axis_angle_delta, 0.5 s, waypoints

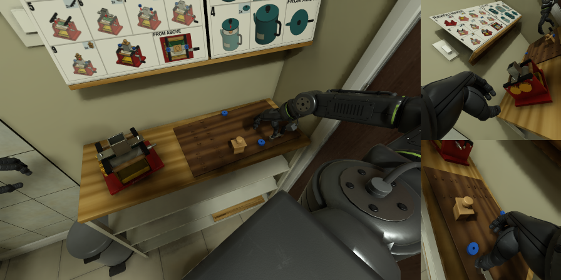R 362 -507 89, 0 -1 -100, 97 22 0, 64, tips 12 1 105, 18 78 105, 3 77 106, -11 78 102, -23 78 90. L 568 183 199, 23 -39 -89, -45 77 -45, 20, tips 12 -23 104, 18 -56 105, 3 -55 105, -10 -56 102, -23 -58 92. Base. Head -38 50. Camera 113 -48 602, 51 -40 -76, -62 -79 0

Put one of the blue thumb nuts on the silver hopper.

right position: 0.0 0.1 0.0; gripper: 5.9; thumb: 0.0 -0.9 -0.1; index: -0.5 0.9 0.0; middle: 0.1 -3.6 -2.7; ring: 0.2 -3.8 -2.2; little: 0.5 -3.2 -0.5
left position: 0.0 0.0 0.0; gripper: 2.0; thumb: 0.0 0.0 0.0; index: 0.0 0.0 0.0; middle: 0.0 0.0 0.0; ring: 0.0 -0.1 0.0; little: 0.0 -0.1 0.0
base: 0.0 0.0 0.0
head: 0.1 0.0
